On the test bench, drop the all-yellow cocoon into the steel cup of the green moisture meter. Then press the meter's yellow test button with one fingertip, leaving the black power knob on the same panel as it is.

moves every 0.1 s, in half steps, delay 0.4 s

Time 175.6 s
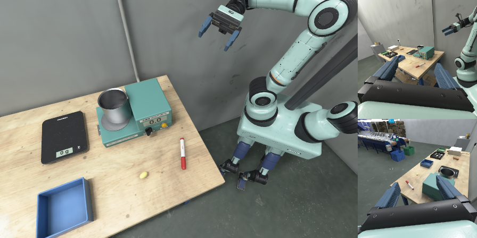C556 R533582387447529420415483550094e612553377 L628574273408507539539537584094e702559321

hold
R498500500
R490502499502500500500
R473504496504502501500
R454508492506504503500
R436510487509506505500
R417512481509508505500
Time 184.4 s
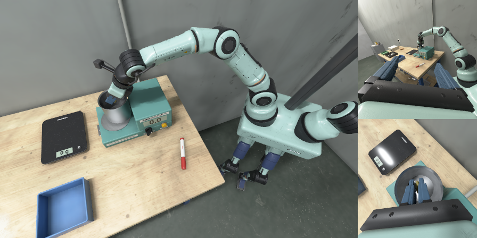C556 R436632359444583507512500599012e539578380 L628574273408507539539537584094e702559321

hold
R500500500500500500526
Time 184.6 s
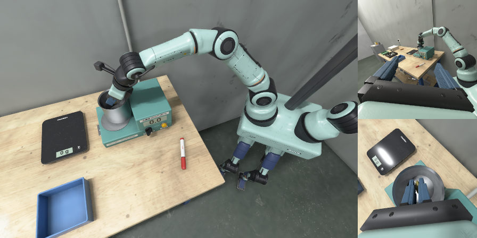C556 R436633359444583507512500599012e539579380 L628574273408507539539537584094e702559321

hold
hold
hold
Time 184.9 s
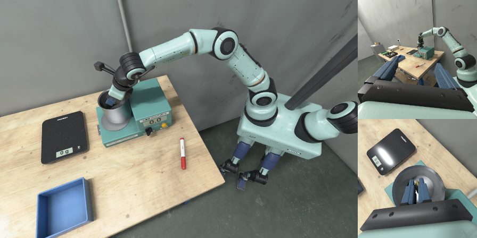C556 R436634359444583507512500599012e539579380 L628574273408507539539537584094e702559321

hold
hold
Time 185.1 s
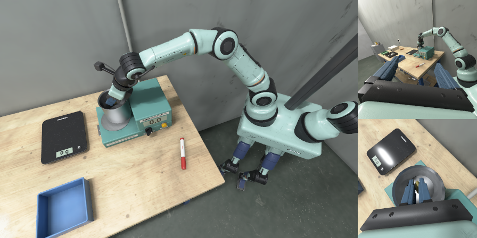C556 R436634359444583507512500599029e539579380 L628574273408507539539537584094e702559321

R506482497
R514462496
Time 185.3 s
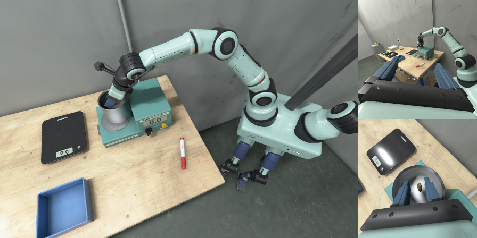C556 R436634359444583507512500599038e539579380 L628574273408507539539537584094e702559321

R529438490
R546430482502502500500
R567438462504506499500
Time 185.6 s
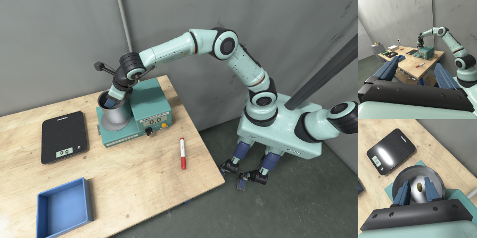C556 R436634359444583507512500599038e539579380 L628574273408507539539537584094e702559321

R585456444506510497500
R596482432508512497500
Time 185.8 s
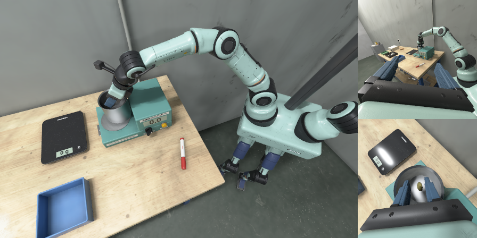C556 R436631358444583507512500599038e540578380 L628574273408507539539537584094e702559321

R597498430510514497500
R597514430510514497500
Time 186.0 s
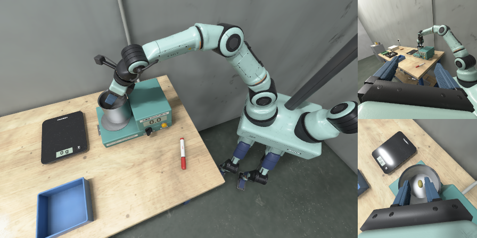C556 R441623356444583508513499599038e546572378 L628574273408507539539537584094e702559321

R595524430509516495500
R594538433509516495500
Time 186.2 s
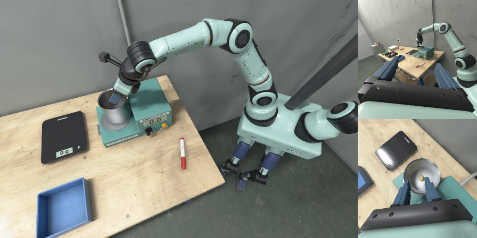C556 R447620352445583510515498599038e548570377 L628574273408507539539537584094e702559321

R592550437509514495500
R589562445510514497500
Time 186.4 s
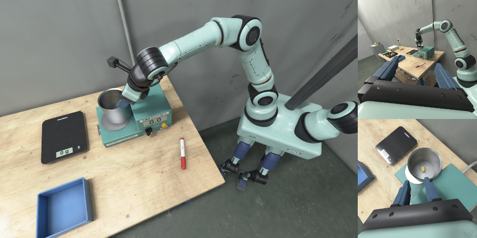C556 R456619346446583514519495598038e553567375 L628574273408507539539537584094e702559321

R586572454510514497500e480514485
R580584465510514497500
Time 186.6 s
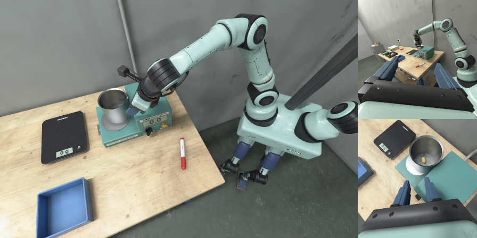C556 R467622338448583521525491597038e555565373 L628574273408507539539537584094e702559321

R573594476509514495500
R559598492507512495500
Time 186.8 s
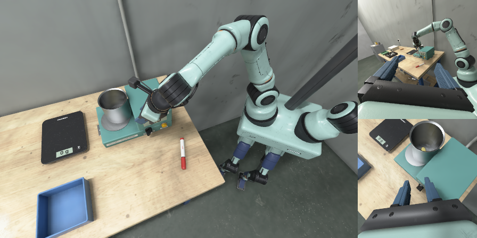C556 R475627333450583525529488595038e555566371 L628574273408507539539537584094e702559321

R543596506
R520582526502504498500
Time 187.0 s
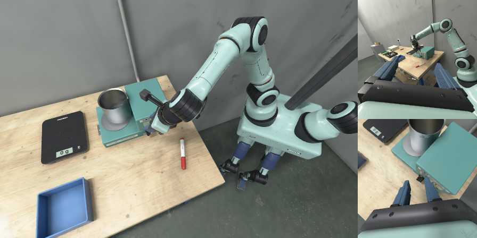C556 R483633328452582530533485593038e553567370 L629574273408507539539537584094e702559321

R504566540
R492542544
